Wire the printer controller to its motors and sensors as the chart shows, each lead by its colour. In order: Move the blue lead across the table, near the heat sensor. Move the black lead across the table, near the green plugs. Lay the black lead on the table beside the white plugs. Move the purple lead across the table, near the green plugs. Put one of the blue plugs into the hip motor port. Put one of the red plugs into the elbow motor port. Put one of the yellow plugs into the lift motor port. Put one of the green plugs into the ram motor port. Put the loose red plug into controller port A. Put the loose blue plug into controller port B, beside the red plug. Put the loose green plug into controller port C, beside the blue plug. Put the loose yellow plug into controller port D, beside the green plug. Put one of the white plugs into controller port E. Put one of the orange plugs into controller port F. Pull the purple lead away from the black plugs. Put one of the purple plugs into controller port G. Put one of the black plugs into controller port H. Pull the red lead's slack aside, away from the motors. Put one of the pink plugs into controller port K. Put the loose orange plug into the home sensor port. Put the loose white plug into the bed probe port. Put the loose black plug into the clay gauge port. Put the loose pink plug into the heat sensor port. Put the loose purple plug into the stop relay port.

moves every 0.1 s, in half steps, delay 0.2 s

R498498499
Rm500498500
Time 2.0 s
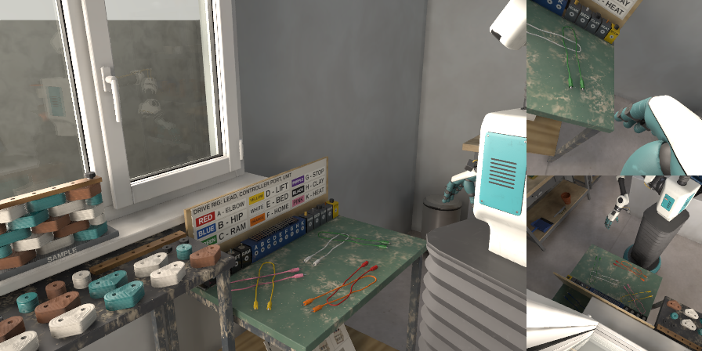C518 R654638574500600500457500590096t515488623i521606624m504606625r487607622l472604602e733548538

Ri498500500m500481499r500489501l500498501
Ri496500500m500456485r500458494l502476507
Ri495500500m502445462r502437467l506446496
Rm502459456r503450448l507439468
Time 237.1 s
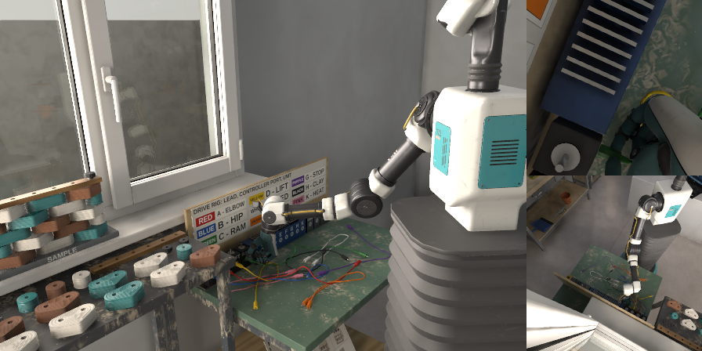C518 R480690587430563466547576544000t517535606i519555608m507545563r490543556l478542551e573622557

Rt501507497i501493497
Rt500499500i500501500
R502496497t500497500i500503500
R502496497t500495501i500505499
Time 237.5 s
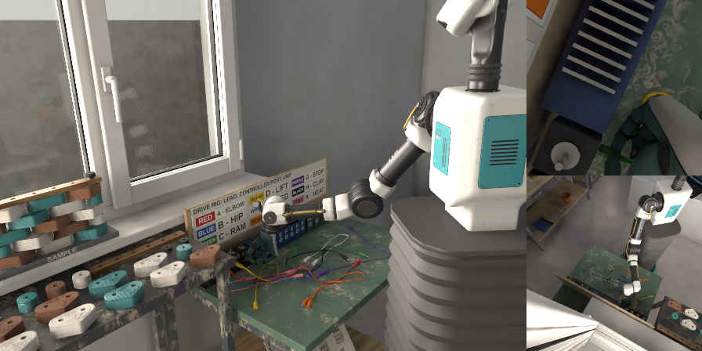C518 R480690587430563466547576544001t518534607i518556609m507545563r490543556l478542551e573622557

Rt500491500i499510499m500499505r500498504l500498504
Rt500494499i499509499m500499506l500499503
Rt500499499i499504500m500500506r500498507l501498506
Rm499500506r500499504l500500503
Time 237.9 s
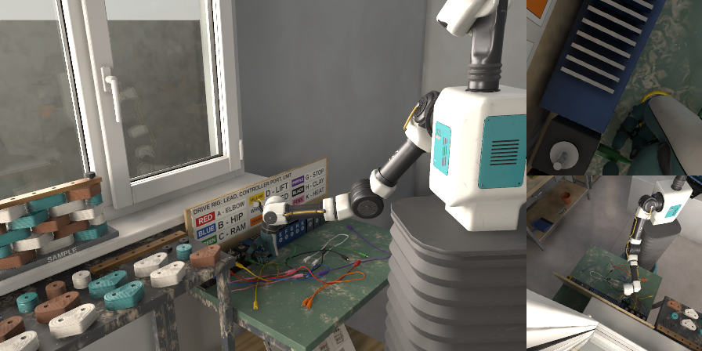C518 R480690587430563466547576544012t517527607i518564608m507544565r490542558l478541553e573622557

Rt500502500m499500505r500500504l500500503
R504494498m500499504r500500502l500500502
R509490501t500501500m500500502r500500502
R515486503503498502500r500500502
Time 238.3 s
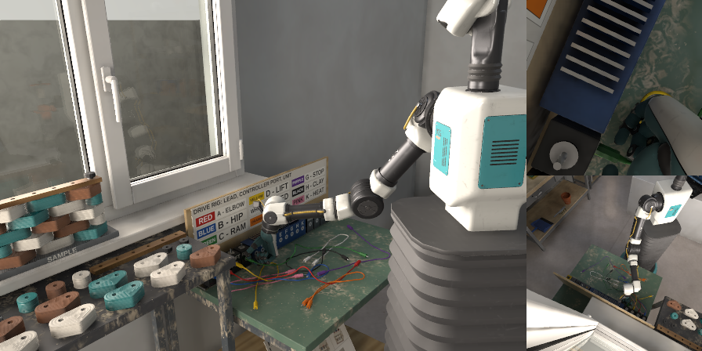C518 R480690587430563466547576544012t517528606i517566608m506544572r490541563l478540557e574622557

R526482508511490505500l501500501
R536478508520480509500r500499501
R540476509531472512500l500499501
R538478505539464515500l500499501
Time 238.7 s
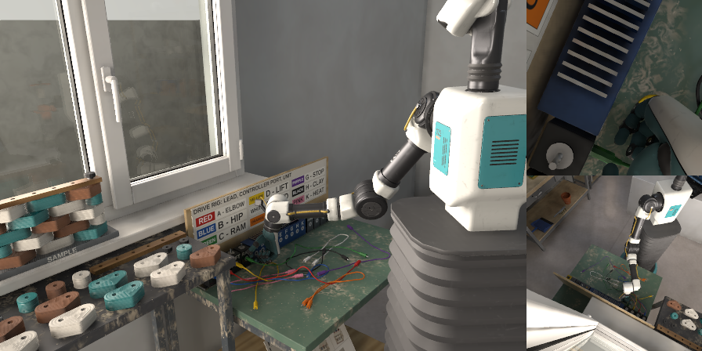C518 R484688588430563466544575550011t517528606i517566608m506544574r490541566l479540559e582625559

R537482504546460515500
R532484503547460516500
R530486502546460515500
R530490502545460512500
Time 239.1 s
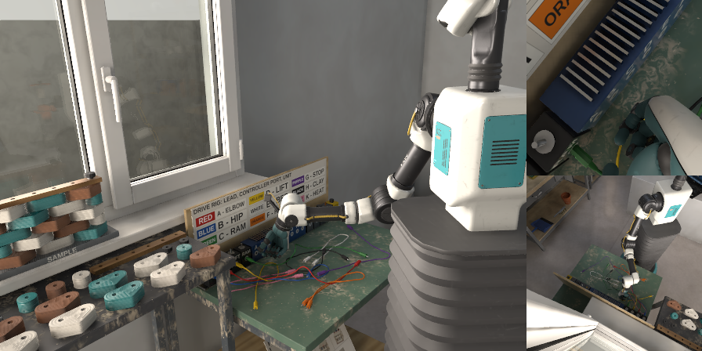C518 R491684590433566467522560577011t517529606i517566608m506544574r490540566l479539560e596630559

R533492501545460512500
R533496501545460512500
R533498501546458510500
R534500500546456508500
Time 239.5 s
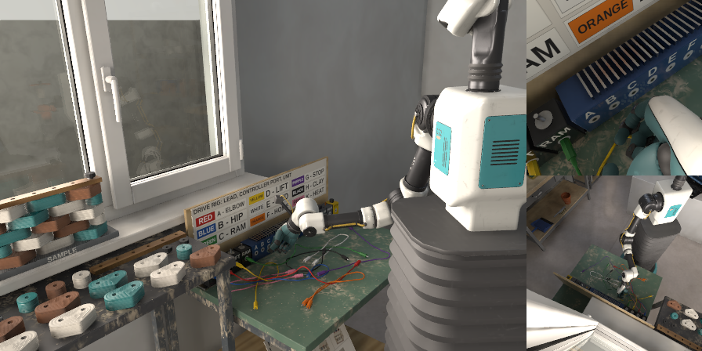C518 R497683590436570470493534594011t517529606i517566608m506544574r490540566l479539560e609631559

R534500497544456506500
R532500496543456505500
R529502496541456504500
R528502495538458502500
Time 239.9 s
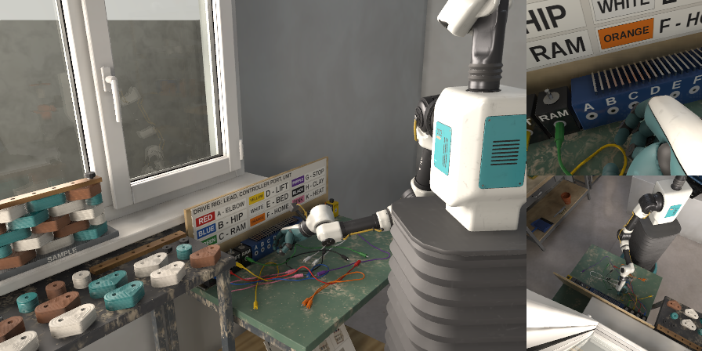C518 R504683591441576474464503593011t517529606i517566608m506544574r490540566l479539560e619630561

R523502494530464502500
R518500495523470502500
R512498496514480500500
R507498497510488500500
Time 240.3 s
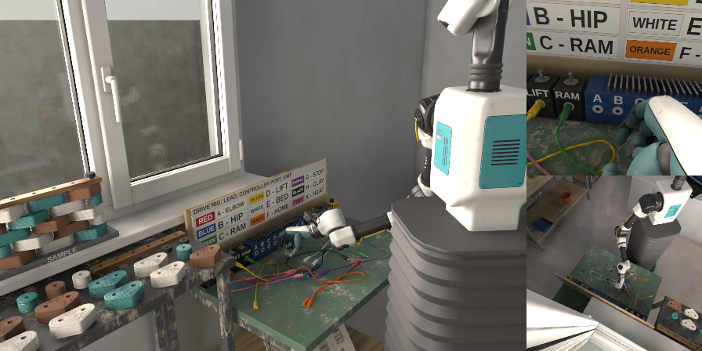C518 R510684590446581478440481578011t517529606i517566608m506544574r490540566l479539560e625628564

hold
R501498498
hold
hold
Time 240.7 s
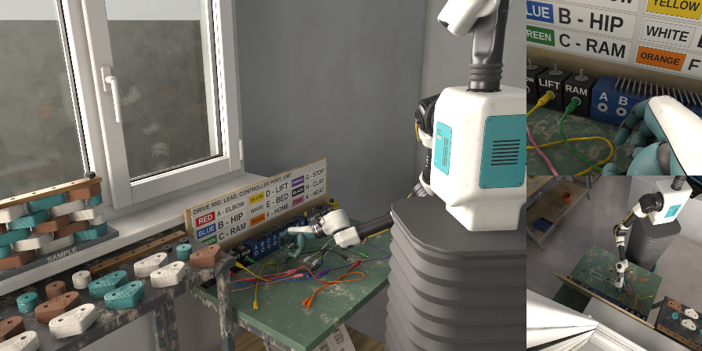C518 R511684590448583479434477572011t517529606i517566608m506544574r490540566l479539560e626627565

hold
hold
hold
R496498499
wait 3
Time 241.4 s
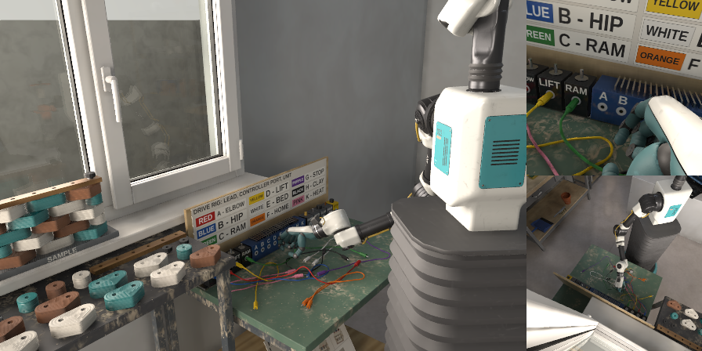C518 R511685590448583479434477572011t517529606i517566608m506544574r490540566l479539560e626627565

R500498497500498500500
R498496499503496500500
R497488500512488501500
R496480499520478502500
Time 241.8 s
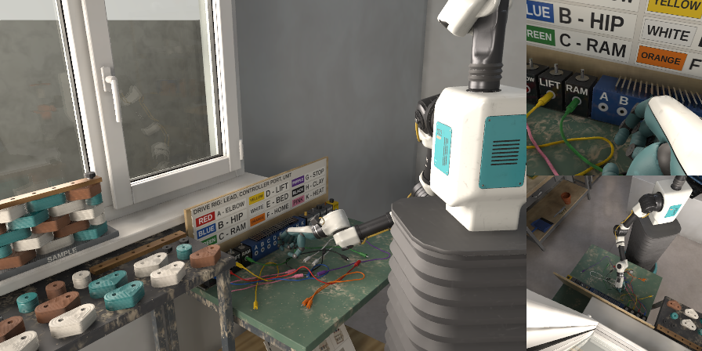C518 R511685590448583479433477571011t517529606i517566608m506544574r490540566l479539560e626627565

R497474498531466505500
R497472493541454504500
R501474488548442502500
R508478481553432501500
